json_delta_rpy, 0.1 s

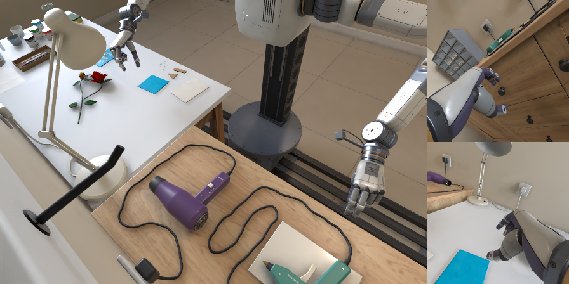R 538 -349 864, 26 45 -85, 93 10 34, 42, tips 12 2 125, 15 75 125, 6 44 75, -10 40 66, -21 39 60. L 485 579 723, 48 13 -87, -84 -22 -50, 60, tips 15 -14 124, 25 -90 125, 7 -88 125, -10 -40 66, -21 -39 60. Base. Camera 955 522 1445, -43 -45 -78, -65 75 -8

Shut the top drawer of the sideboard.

{"left": {"position": {"x": -5.8, "y": -0.9, "z": 1.3}, "grip": 0.53, "index": {"index_x": -0.1, "index_y": 1.1, "index_z": -0.3}}}
